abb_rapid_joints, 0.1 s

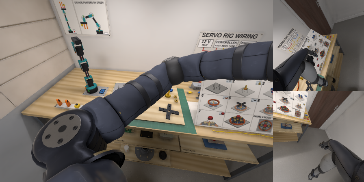R joints 38 123 -29 123 108 -51 18, 388 -435 268, 0 0 -100, 100 0 0, 96, tips 15 -12 123, 21 106 124, 4 106 125, -13 107 122, -28 104 102. L joints 95 7 -61 97 58 -114 75, 505 -42 317, 0 0 -100, -100 0 0, 63, tips 15 7 124, 16 -99 125, 6 -44 74, -10 -40 67, -21 -39 60. Torso joints 586. Base. Head 52 40. Camera 103 65 547, 47 60 -64, 79 -62 0
T_ROB_R: MoveAbsJ [37.6,123.3,-29.1,123.5,107.9,-50.6,18.0], vmax, fine, tool0;
T_ROB_R: g_MoveTo 96.0;
T_ROB_R: Set_thumb [14.9,-12.0,123.1];
T_ROB_R: Set_index [21.1,105.6,124.2];
T_ROB_R: Set_middle [3.9,106.2,125.3];
T_ROB_R: Set_ring [-12.5,106.7,121.6];
T_ROB_R: Set_little [-28.2,104.4,102.2];
T_ROB_L: MoveAbsJ [94.8,6.8,-61.4,96.9,58.0,-114.2,74.9], vmax, fine, tool0;
T_ROB_L: g_MoveTo 63.1;
T_ROB_L: Set_thumb [15.3,6.8,123.9];
T_ROB_L: Set_index [15.6,-99.1,124.9];
T_ROB_L: Set_middle [5.9,-43.6,74.3];
T_ROB_L: Set_ring [-9.8,-40.5,66.7];
T_ROB_L: Set_little [-21.2,-38.9,60.3];
Set_torso [585.5];
Set_base [0.0,0.0,0.0];
Set_head [51.9,39.9];

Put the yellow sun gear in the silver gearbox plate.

T_ROB_R: MoveAbsJ [37.5,123.3,-28.9,123.6,108.0,-50.7,18.1], vmax, fine, tool0;
T_ROB_L: MoveAbsJ [96.6,15.9,-65.8,104.3,64.0,-109.3,78.0], vmax, fine, tool0;
T_ROB_L: g_MoveTo 44.4;
T_ROB_L: Set_thumb [15.3,-7.2,124.3];
T_ROB_L: Set_index [15.6,-84.9,125.3];
T_ROB_L: Set_middle [5.9,-43.4,74.7];
T_ROB_L: Set_ring [-9.8,-40.6,66.2];
T_ROB_L: Set_little [-21.4,-39.0,60.6];
